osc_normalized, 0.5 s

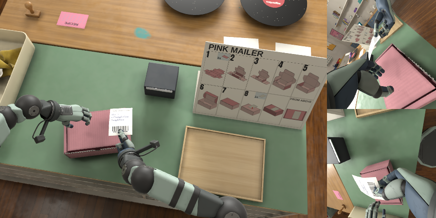R 528 -129 160, 89 43 -15, -15 -4 -99, 0, tips 13 32 104, 20 41 105, 6 41 105, -8 36 48. L 572 23 126, 0 0 -100, -27 96 0, 39, tips 13 -13 104, 17 -65 105, 3 -65 105, -11 -66 102. Base. Camera 224 -263 1100, 38 0 -92, 1 -100 1

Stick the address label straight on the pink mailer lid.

[0.027, 0.366, -0.135, -0.010, 0.102, 0.092, 1.00, 0.000, 0.000, 0.000, 0.000, 0.000, 0.000, 0.000, 0.000, 0.000, 0.000, 0.000, 0.000, 0.109, 0.034, -0.002, 0.001, 0.000, 0.106, 0.02, 0.000, 0.000, 0.000, 0.000, 0.000, 0.000, 0.000, 0.000, 0.000, 0.000, 0.000, 0.000, 0.000, 0.000, 0.000]
